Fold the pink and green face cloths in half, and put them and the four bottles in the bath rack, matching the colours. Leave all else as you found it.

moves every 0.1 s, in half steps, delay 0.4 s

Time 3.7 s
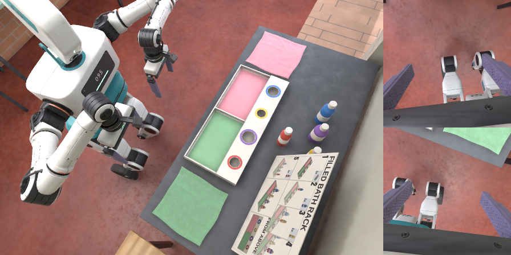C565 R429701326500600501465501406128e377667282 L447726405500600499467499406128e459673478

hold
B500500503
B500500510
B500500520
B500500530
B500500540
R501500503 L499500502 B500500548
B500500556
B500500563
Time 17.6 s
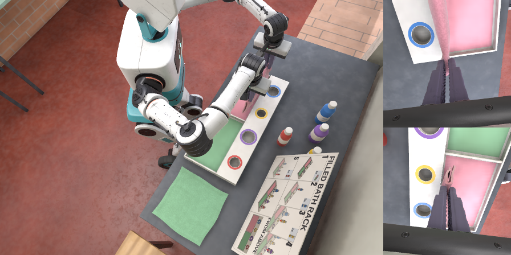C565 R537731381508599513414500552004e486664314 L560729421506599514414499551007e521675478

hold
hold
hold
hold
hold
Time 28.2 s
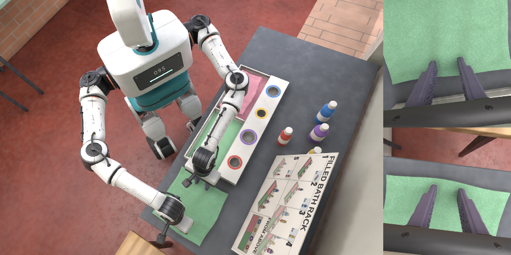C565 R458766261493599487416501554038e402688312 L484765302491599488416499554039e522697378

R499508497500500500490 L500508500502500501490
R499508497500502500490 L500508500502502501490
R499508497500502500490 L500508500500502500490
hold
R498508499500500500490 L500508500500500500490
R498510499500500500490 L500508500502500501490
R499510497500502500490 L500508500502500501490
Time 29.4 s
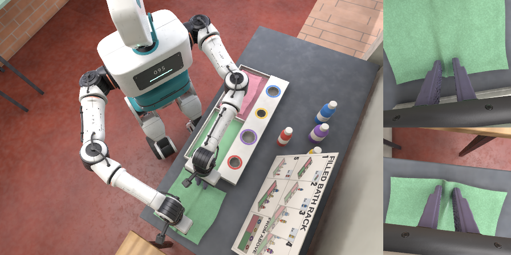C565 R458766261493599488417501555020e402688312 L484765302491599487416499555021e522698378

R498508499500500500495 L500508500500502500494
L500508500502500501494
hold
hold
hold
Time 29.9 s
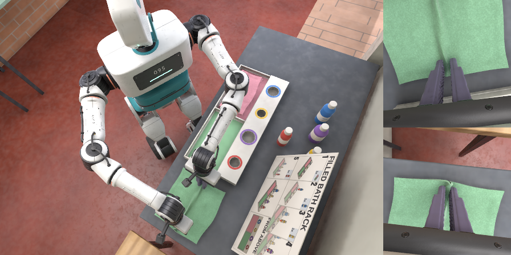C565 R458766261493599487417502556008e402688312 L484765302491599487417499555006e522698378

hold
R502480501 L496480499
R506448502501500503500 L494446498500498500500
R506414502 L492412497
R503396503499498502500 L496392501
R503384503 L501382504e487436500
R509382512 L509384516e499434508
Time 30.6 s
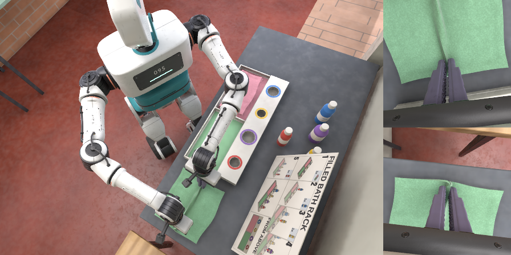C565 R459763261493599487417501556007e403686312 L484762302490599488416498555005e521695377

R530408547 L532410547502498501500e544450532
R552444582 L554444581
R569478599502498501500 L568476596
R575498601502498501500 L570494603500498500500
R577506601 L572504604
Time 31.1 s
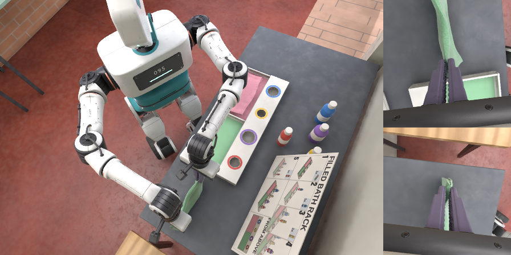C565 R461734264493599487416501555007e405672316 L484732304491599487416499554005e523679381

R576504603501498498500 L573504604e582506593
R576502603 L573504606504498501500
R577502601502498501500e563492539 L571502606
R572506597502498501500e564494542 L572506604
R562508590500498500500 L568510596502498501500
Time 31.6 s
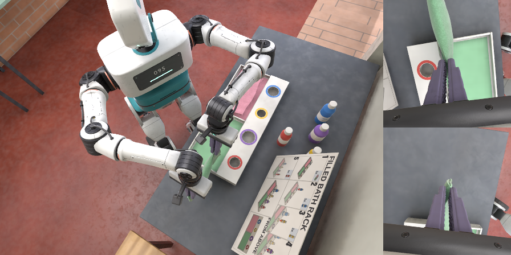C565 R480729291492599487416500554007e416668321 L503727331491599486415500553005e550680403

R546506569501498498500 L551508573
R530502547 L533504550
R515500522 L515502524
R504500508 L504502508
L499502502503500499500
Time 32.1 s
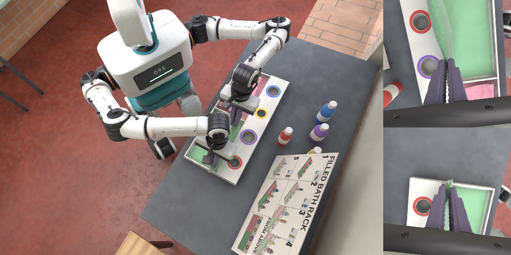C565 R499731317492599487415500552007e431667331 L522728358491599486414499551005e564684431

hold
hold
hold
hold
hold
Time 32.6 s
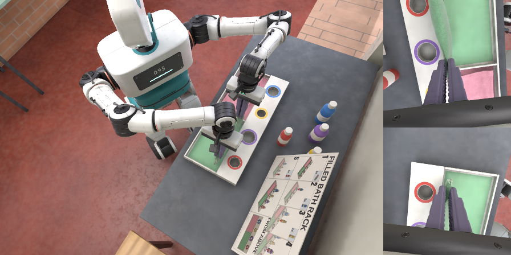C565 R502731322493599488415500552007e433667333 L525728363491599487414499551005e565685434

hold
hold
hold
R492522506 L494524504
R481542512498500499500 L488546511
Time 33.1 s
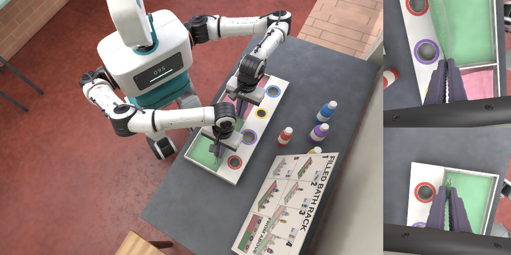C565 R502731322493599487415500552007e433667332 L525728363491599488414499551005e565685434

R471542517499500497500 L476548519498500499500
R462534523499500497500 L465538526499500497500
R458532528499500497500 L461534527498500495500
R460534528499500496500 L463538525
R463538525499500496500 L465540526497500497500
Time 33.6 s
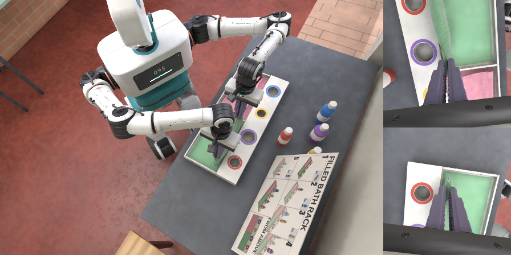C565 R499738324494599486415502552007e428668329 L522736365491599487414499551005e565688435

R464542523499500497500 L463538525497500497500e500504500
R465546520499500497500 L467542522499500496500
R469548517497500497500e481504489 L472546518499500496500
R473546516499500497500 L478546515499500497500
R478538515499500497500 L481542512496500499500
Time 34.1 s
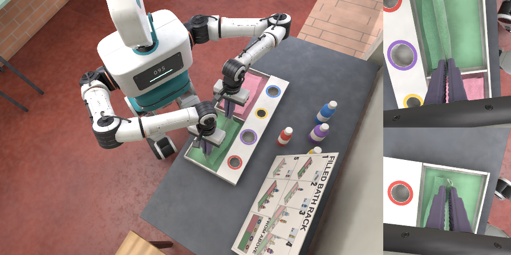C565 R489747331497599484415506552007e419669322 L513745372495599485414504551005e566690436

R481534510499500497500 L483536511
R485530505499500497500 L487528508499500497500
R492518504 L492516504
hold
hold
